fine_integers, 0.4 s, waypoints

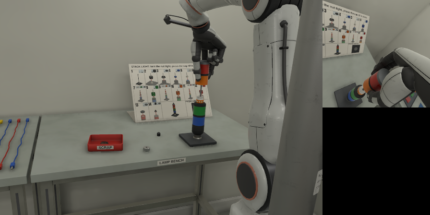R 585 -294 278, 0 -2 -100, 35 -94 1, 41, tips 20 35 176, 33 98 178, 8 97 178, -14 60 80, -31 60 72. Camera -215 487 461, 77 -57 -28, -58 -81 4
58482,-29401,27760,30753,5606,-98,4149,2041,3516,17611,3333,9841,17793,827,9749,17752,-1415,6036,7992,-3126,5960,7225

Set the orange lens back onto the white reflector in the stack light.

58539,-29473,24667,30742,5608,-78,2671,2194,4852,17322,3258,9085,17675,815,9228,17602,-1454,5989,7999,-3048,5911,7253
